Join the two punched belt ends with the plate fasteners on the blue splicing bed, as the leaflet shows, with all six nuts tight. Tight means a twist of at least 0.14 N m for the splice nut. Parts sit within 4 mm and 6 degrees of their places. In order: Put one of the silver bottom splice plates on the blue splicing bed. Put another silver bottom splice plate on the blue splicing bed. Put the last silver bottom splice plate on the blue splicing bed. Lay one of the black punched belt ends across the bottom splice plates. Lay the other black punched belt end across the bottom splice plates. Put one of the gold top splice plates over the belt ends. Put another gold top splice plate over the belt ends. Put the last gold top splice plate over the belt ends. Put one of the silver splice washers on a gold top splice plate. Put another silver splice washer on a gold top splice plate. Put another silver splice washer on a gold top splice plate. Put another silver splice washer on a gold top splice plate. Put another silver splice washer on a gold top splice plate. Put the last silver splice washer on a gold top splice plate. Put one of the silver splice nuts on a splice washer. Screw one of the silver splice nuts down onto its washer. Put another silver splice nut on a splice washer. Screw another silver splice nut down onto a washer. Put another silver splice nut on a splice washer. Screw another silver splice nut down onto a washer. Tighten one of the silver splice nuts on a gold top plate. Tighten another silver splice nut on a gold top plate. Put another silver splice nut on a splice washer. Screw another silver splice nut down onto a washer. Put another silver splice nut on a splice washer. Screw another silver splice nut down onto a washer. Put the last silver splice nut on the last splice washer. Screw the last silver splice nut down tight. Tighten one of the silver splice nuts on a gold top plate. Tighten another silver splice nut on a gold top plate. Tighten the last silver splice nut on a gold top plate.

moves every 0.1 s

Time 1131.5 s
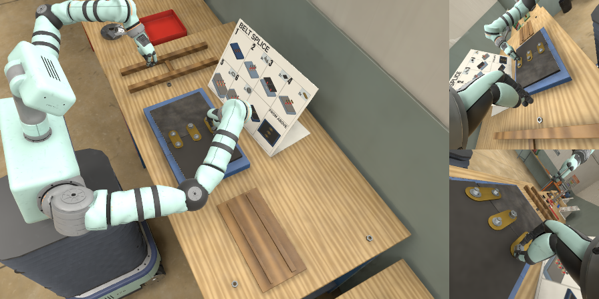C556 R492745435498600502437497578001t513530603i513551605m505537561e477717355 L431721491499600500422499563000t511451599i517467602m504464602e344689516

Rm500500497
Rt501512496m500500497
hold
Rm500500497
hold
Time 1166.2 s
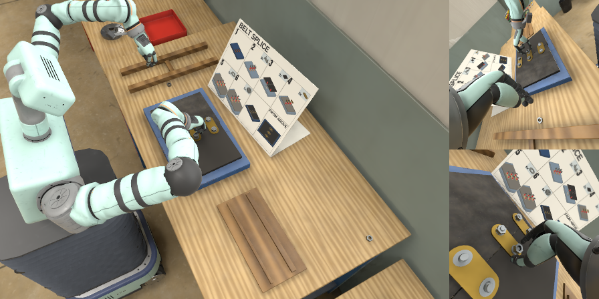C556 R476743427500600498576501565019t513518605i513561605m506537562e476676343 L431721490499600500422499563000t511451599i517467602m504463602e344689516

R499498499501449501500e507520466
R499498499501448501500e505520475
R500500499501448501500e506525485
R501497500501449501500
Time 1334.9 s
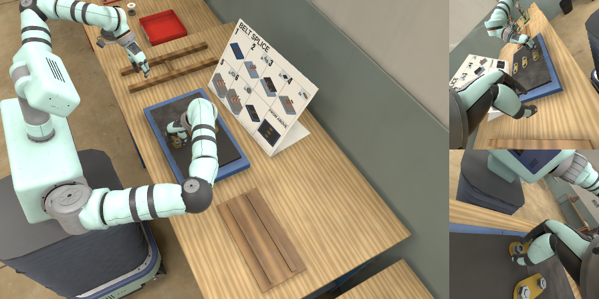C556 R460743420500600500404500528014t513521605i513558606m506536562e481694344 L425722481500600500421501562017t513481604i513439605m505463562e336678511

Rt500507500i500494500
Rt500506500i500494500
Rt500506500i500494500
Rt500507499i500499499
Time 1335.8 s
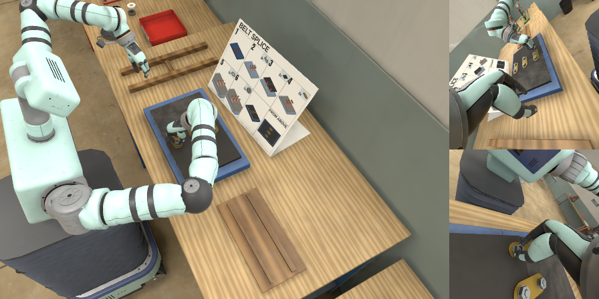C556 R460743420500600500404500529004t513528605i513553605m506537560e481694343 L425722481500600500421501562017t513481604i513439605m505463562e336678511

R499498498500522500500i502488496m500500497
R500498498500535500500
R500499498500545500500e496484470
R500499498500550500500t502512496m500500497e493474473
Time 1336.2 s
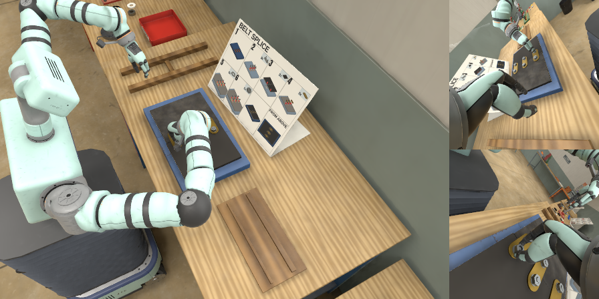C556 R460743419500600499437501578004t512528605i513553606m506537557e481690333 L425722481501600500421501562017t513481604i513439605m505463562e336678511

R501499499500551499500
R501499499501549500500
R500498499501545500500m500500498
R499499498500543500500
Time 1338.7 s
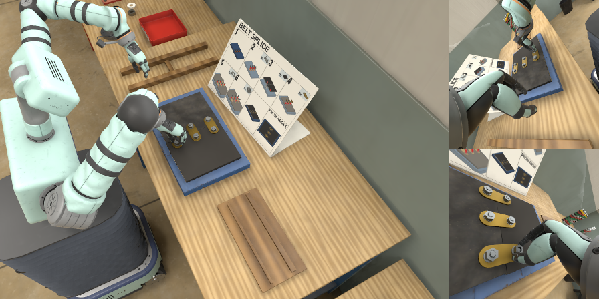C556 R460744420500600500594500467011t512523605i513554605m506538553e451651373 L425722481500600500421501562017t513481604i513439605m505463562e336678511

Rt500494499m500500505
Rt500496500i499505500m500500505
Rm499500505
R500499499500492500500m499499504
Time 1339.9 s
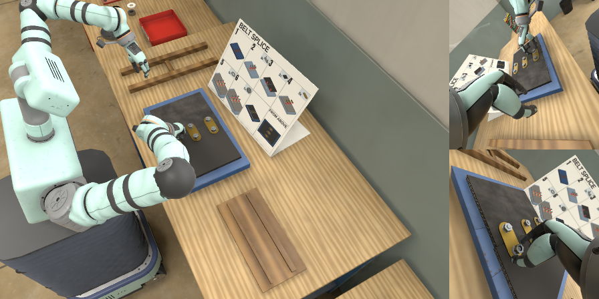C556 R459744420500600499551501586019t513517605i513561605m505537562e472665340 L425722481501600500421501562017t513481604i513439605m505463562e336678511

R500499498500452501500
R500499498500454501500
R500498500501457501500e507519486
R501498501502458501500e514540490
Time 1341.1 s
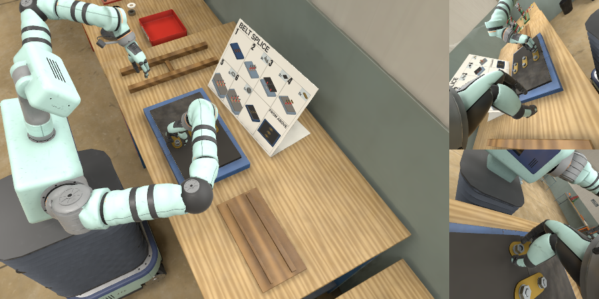C556 R460744420499600500404499528019t513518605i513561605m505537562e481694343 L425722481500600500421501562017t513481604i513439605m505463562e336678511

hold
R499498498500500500500
R499499499
Rt500503500i500498500
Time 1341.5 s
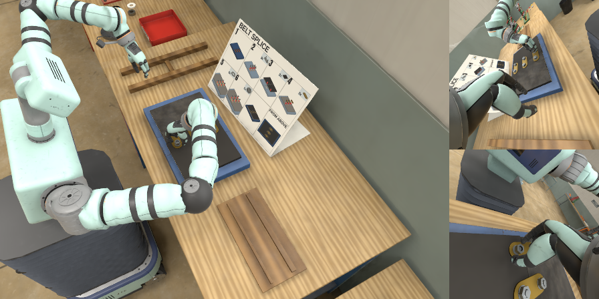C556 R460744419500600500404499528019t513518605i513561605m505537562e481694343 L425722481500600500421501562017t513481604i513439605m505463562e336678511

Rt500506500i500496500
Ri500496500
Rt500505500i500496500
Rt500505500i500496500
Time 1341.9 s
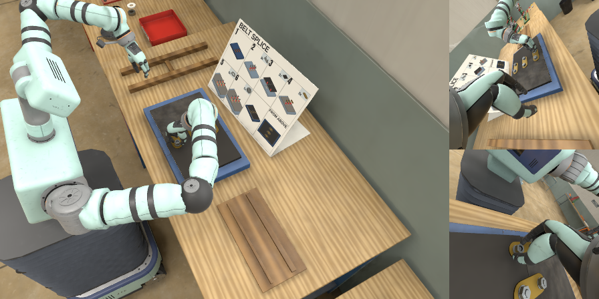C556 R460744420500600500404499528011t513524605i513557605m505537562e481694344 L425722481500600500421501562017t513481604i513439605m505463562e336678511

Rt500504500i500496500
Rt500505500i500496500
Rt500505500i500495500
Rt500503500i500501500
Rt500504499i501496499
Rt500508497i501492497m500500498
Rt501511496i502488496m500500497
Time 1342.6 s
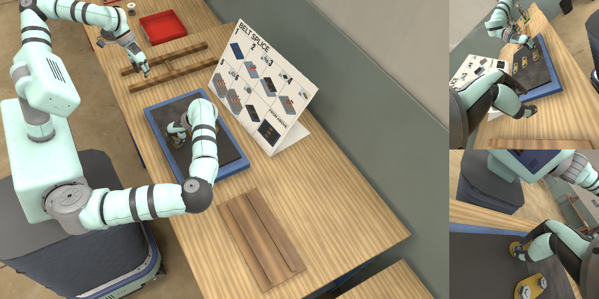C556 R460744420500600500404499528004t513528605i513554605m505537561e481694343 L425722481500600500421501562017t513481604i513439605m505463562e336678511

R499499499500502500500t501510496
R499499499500512500500t501511497m500500497
R499498499500524500500
R499498498500537500500i501490497m500500497
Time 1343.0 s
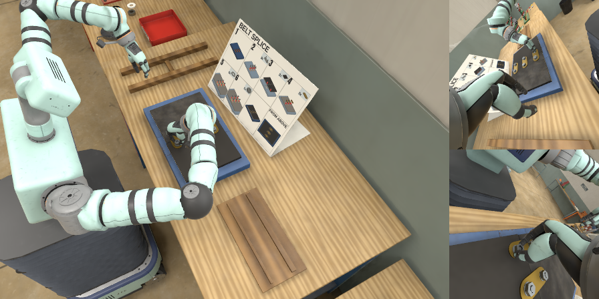C556 R460744420500600500415500552004t512528605i514553605m505537558e481693339 L425722481500600500421501562017t513481604i513439605m505463562e336678511

R500499498500547500500e496482470
R500498499500551499500
R500498499500551499500m500500498
R500498499501548500500
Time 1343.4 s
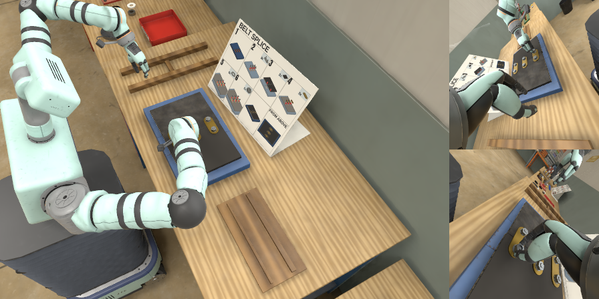C556 R460744419500600499475501597004t513529605i513554605m505537555e478681329 L425722481501600500421501562017t513481604i513439605m505463562e336679511

R499498499501544500500
R499499499500543500500m500500498
R500499499500545500500
R500498500501548499500
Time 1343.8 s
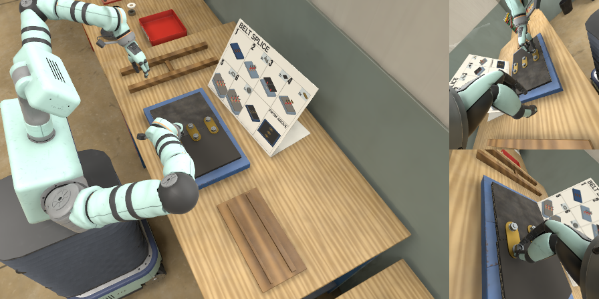C556 R459744419499600499541502591004t513529605i513553605m505537553e474670333 L425722481500600500421501562017t513481604i513439605m505463562e336679511

R500498500501550499500
R500498499501552500500
R500499499500552500500
R500498499499552499500
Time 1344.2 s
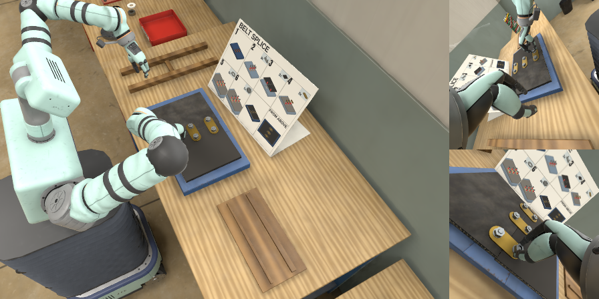C556 R459744420499600500593501536005t513528605i513552605m505537553e468661352 L425722481500600500421501562017t513481604i513439605m505463562e336679511

R500498499499552499500
R500498498499547499500
R500498498499539500500t502512496i501492498m500501499
R500499498500526500500e476490524
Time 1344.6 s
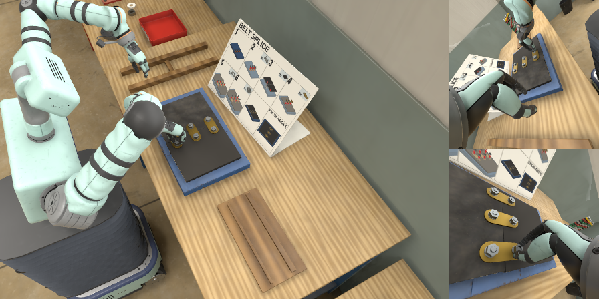C556 R459744420500600500596500473005t513527605i513552605m505537553e455653370 L425722481500600500421501562017t513481604i513439605m505463562e337678511

R500498498500512500500e485493514
hold
hold
R500499499
Rt501508498i500496499
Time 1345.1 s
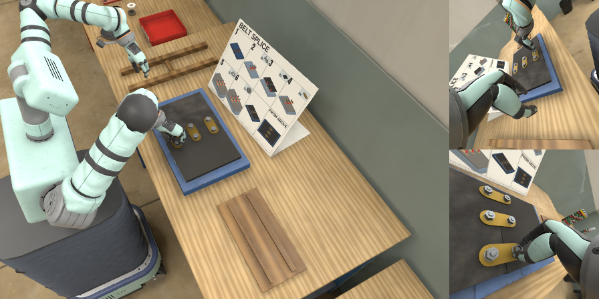C556 R460744420500600500594499467006t513526605i514551605m505538552e451651373 L425722481500600500421501562017t513481604i513439605m505463562e337678511

Rt500501500i500499500
R499499498t500499500i500501500
Rt500499500i500502500
R499499499t500498500i500503500
Rt500498500i500503500
Rt500491499i500508500m500499503
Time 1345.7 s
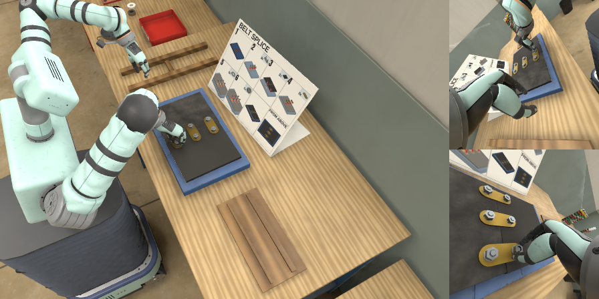C556 R460744420500600500594500467011t513523605i513554605m505538552e451651373 L425722481500600500421501562017t513481604i513439605m505463562e336678511

Rt500493499i500506500m500499505
Rt500495499m500500506
Rt500499500m500500505
R499499499500495500500m500500505
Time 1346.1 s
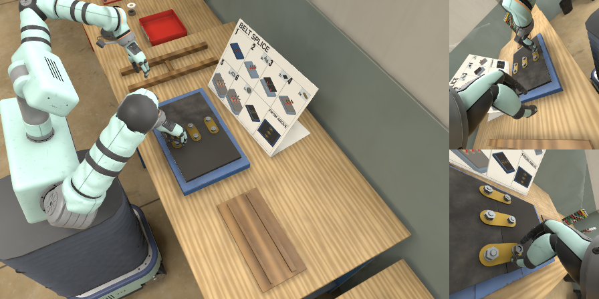C556 R459744420500600500594500467019t513517605i513560605m505537558e451651373 L425722481500600500421501562017t513481604i513439605m505463562e336678511

R499499499500484500500
R500498498500471500500m500500503
R500499498501458500500i499501500
R500499498501451501500
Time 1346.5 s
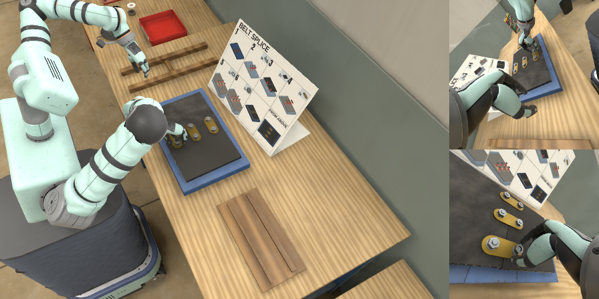C556 R459744420500600500600500509019t513517605i513561605m505537562e458653364 L425722481501600499421501562017t513481604i513439605m505463562e336678511

R500499498501449501500
R500499498501449500500
R500499499501449500500
R499499499501449500500
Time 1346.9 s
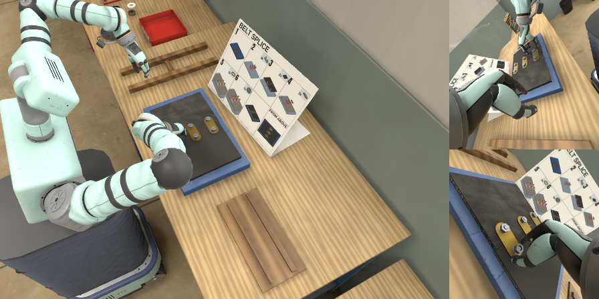C556 R459744420500600499564501577020t513517605i512561605m505537562e472664342 L425722481501600500421501562017t513481604i513439605m505463562e336678511

R499499498500451501500
R500499498500453501500
R500499500501456501500e506516485
R500499501502459501500e513535489
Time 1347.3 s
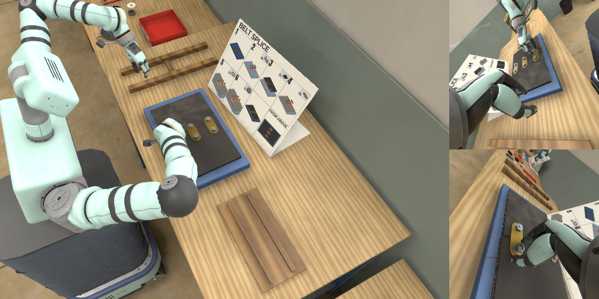C556 R459744419501600499498501600020t513517605i512561605m505537562e475671330 L425722481501600500421501562017t513481604i513439605m505463562e336678511

R501499500501456501500e516547495
R500499499500451501500
R499499500500449502500
R498497500501449502500
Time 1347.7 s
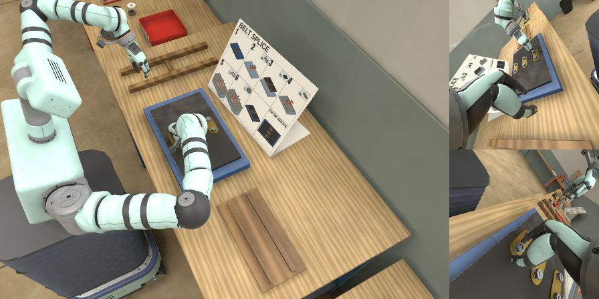C556 R460744419501600499440501580020t513517605i512561605m505537562e480689332 L425722481500600500421501562017t513481604i513439605m505463562e336679511

R497498500501455502500
R497498500500465501500e500509530
R498498499499479500500
R499498499499491500500
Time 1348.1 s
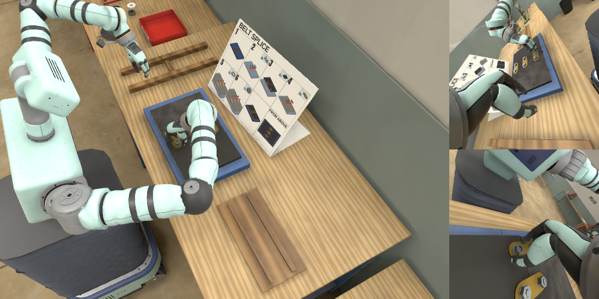C556 R460744420500600500405500530020t513517605i512561605m505537562e481693343 L425722481501600500421501562017t513481604i513439605m505463562e336678511

hold
hold
Rt499502499i500499500
Rt499506499i500495500
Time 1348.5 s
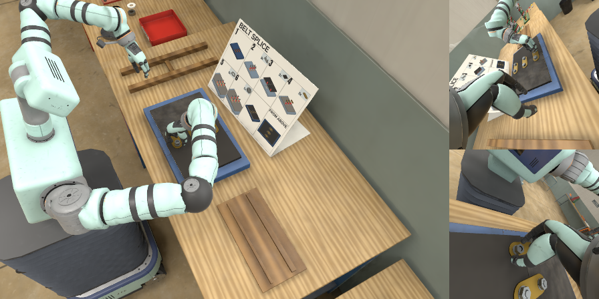C556 R460744420500600500404500528019t513517605i512561605m505537562e481694344 L425722481500600500421501562017t513481604i513439605m505463562e336678511

Rt500506500
Rt500504500i500495500
Rt500503500i500495500
Rt500504500i500495500
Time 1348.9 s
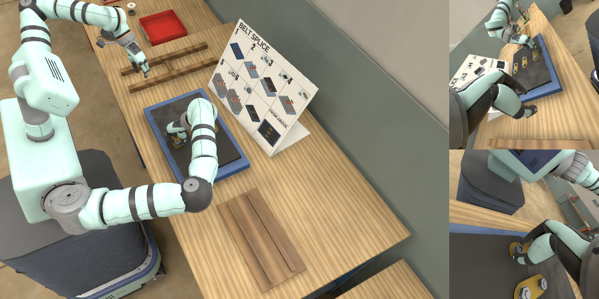C556 R460744420500600500404500528011t513523604i513556605m505537562e481694344 L425722481500600500421501562017t513481604i513439605m505463562e336678511

Ri500495500
Rt500504500i501495500
Rt500504500i500500499
Rt500503499i500496499
Rt501506498i501492498m500500498
Rt501510497i502488497m500500497
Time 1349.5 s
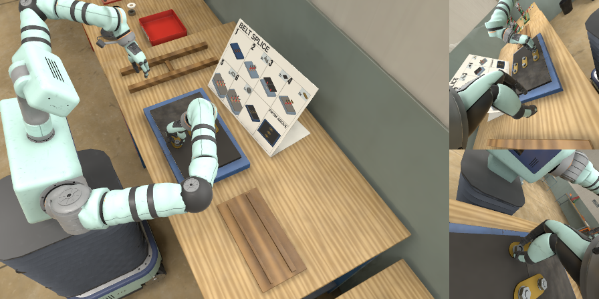C556 R460744420500600500404500528006t513527604i513553605m505537562e481694344 L425722481500600500421501562017t513481604i513439605m505463562e336678511

R499499498501501500500
R499499498500509500500t501510497i502488496m500500497
R500499498500520500500
R500499498500534500500t502511497m500500497
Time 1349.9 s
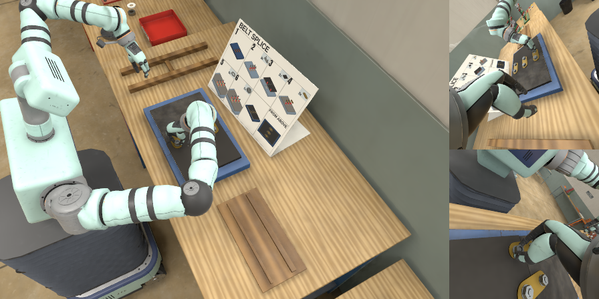C556 R460744420500600500409500542005t512527604i513551605m505537559e481693340 L425722481500600499421501562017t513481604i513439605m505463562e336678511

R500498498500545500500e497483470
R500498499500550499500
R500499499500551499500m500500498
R500498498501549500500
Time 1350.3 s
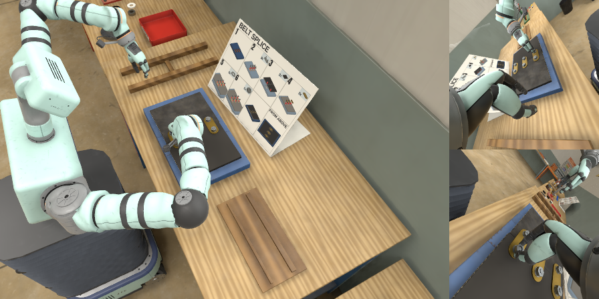C556 R460744420500600498460502592005t513527604i513552605m506537556e479682330 L425722481501600500421501562017t513481604i513439605m505463562e336678511

R500498498501546500500
R499499498500544500500m500500498
R499498498501545500500
R500498498501547499500
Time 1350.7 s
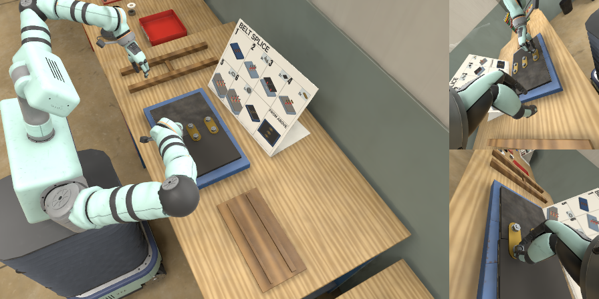C556 R459744420499600499528501596005t513528604i513552606m506537554e475670332 L425722481500600499421501562017t513481604i513439605m505463562e336678511

R500498499500549499500
R499498499500551499500
R499498499500552498500
R499498499499552499500e470471556
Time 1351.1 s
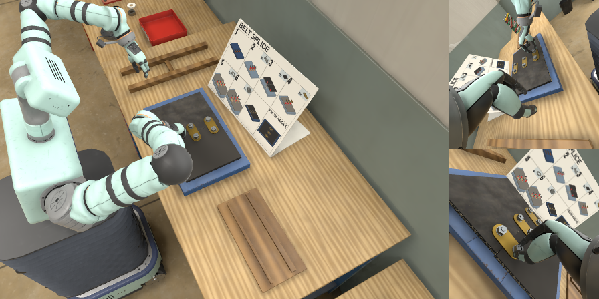C556 R459744420499600500587501550005t513528604i513552605m506537554e469662350 L425722481500600500421501562017t513481604i513439605m505463562e336678511

R500498498499552499500
R500498498499549498500
R500498499499541499500
R500498499500530499500e476492527
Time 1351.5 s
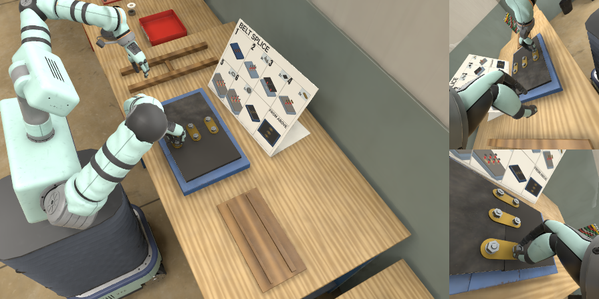C556 R459744420499600500598501480005t513527604i513551605m506537554e455653369 L425722481500600500421501562017t513481604i513439605m505463562e336678511

R500498498500515499500e484495515
Re494499506
hold
R499498499500500500500
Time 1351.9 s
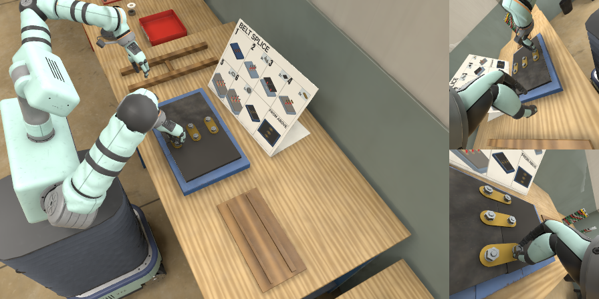C556 R460744420500600500594500467005t513526605i513551605m506537554e450651373 L425722481500600500421501562017t513481604i513439605m505463562e336678511

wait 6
Rt501508498i501493498m500501499
Rt500502499i500498499m500500499
Rt500499500i500501500m500499500
Rt500498500i500501500m500499501
Rt500498500i500501500
Rt500497500i500502500
R499499499t500494500i500506500m500500502
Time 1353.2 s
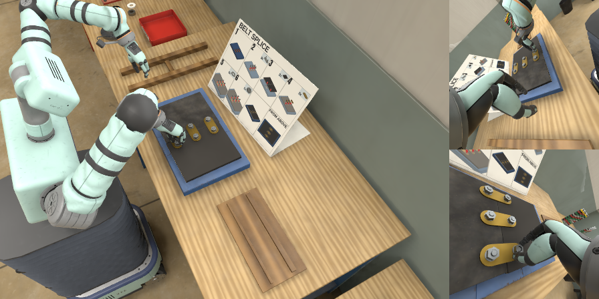C556 R459744420500600500594500467009t513524605i513554606m506537554e450651373 L425722481500600500421501562017t513481604i513439605m505463562e336678511

Rt500493500i500507500m500500504
Rt500495500m500500505
Rm500500505
Rm500500505
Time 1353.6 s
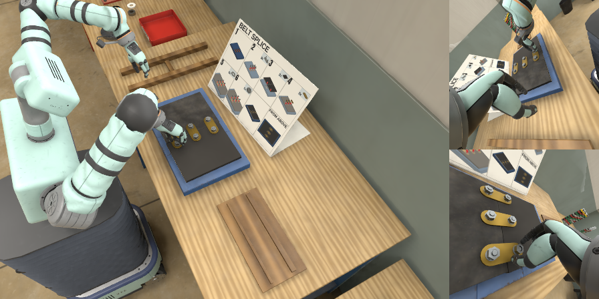C556 R459744420500600500594500467018t513518605i513561606m506536559e450651373 L425722481500600500421501562017t513481604i513439605m505463562e336678511

hold
R500498499500497500500
R500499498500487500500
R500499498500475500500
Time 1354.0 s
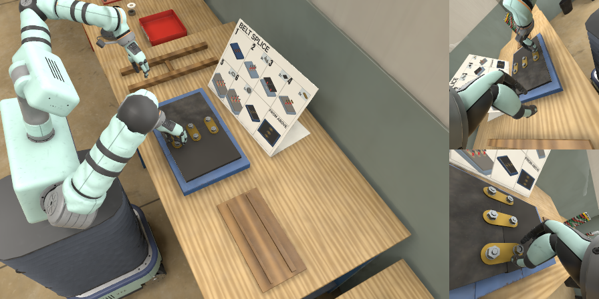C556 R459744420500600500597500475019t513517605i513561606m506536562e452651372 L425722481501600500421501562017t513481604i513439605m505463562e336678511

R500499498500462500500
R500499498501452500500
R500498499501449501500
R499499499501449501500
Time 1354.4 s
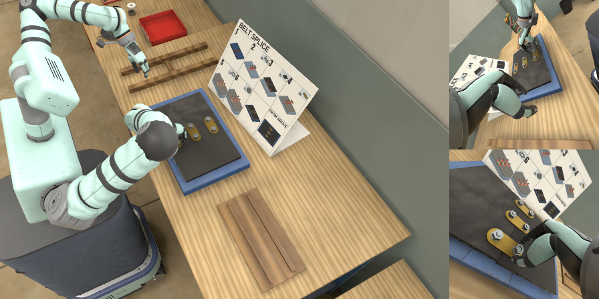C556 R459744420500600499595501532019t513517605i513561606m506536562e465657355 L425722481501600500421501562017t513481604i513439605m505463562e336678511

R499499498501449500500
R500499498501449500500
R500499498501450500500
R500499498500452501500
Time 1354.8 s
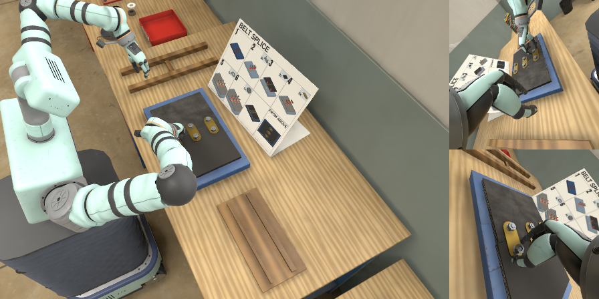C556 R459744419500600499536501593019t513517605i513561606m506536562e474668335 L425722481501600500421501562017t513481604i513439605m505463562e336678511

R500499499501455501500
R500498501502458501500e510527488
R501498500501458501500e516546492
R500499499500453501500
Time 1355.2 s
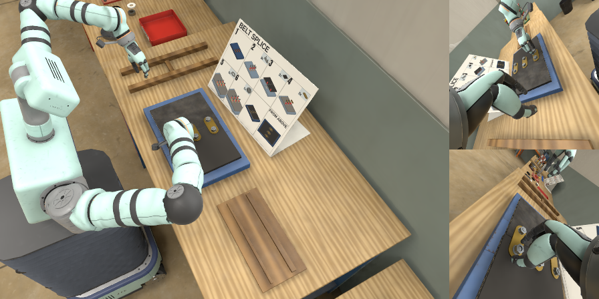C556 R460744419501600499471501596019t513517605i513561606m506536562e478679329 L425722481501600500421501562017t513481604i513439605m505463562e336678511

R499498499500449501500
R498497499501448502500
R498498499501452502500
R498499500500462501500e501511531
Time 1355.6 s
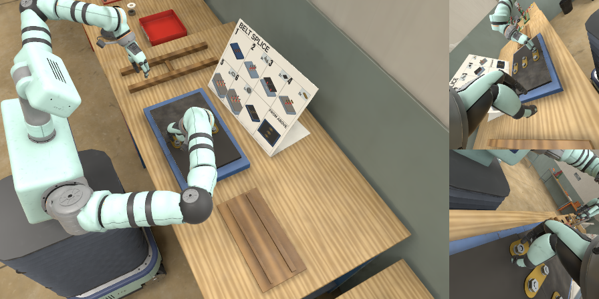C556 R460744419500600501413500550019t513517605i513561606m506536562e481693338 L425722481500600500421501562017t513481604i513439605m505463562e336679511

R498499500499475501500
R498498499499488500500
R499499498500497500500
hold
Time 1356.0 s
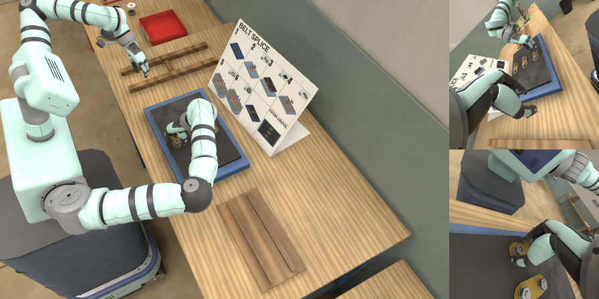C556 R460744419500600500404500528019t513517605i513561606m506536562e481694343 L425722481500600500421501562017t513481604i513439605m505463562e336678511

hold
hold
Rt500503500i500497500
Rt500506500i500495500
Ri500495500
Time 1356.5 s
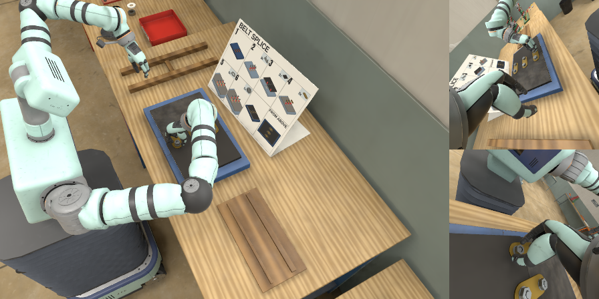C556 R460744419499600500404499528014t513521605i513558606m506536562e481694343 L425722481500600500421501562017t513481604i513439605m505463562e336678511

Rt500505500i500494500
Rt500504500i500494500
Rt500504500i500494500
Rt500504500i500494500
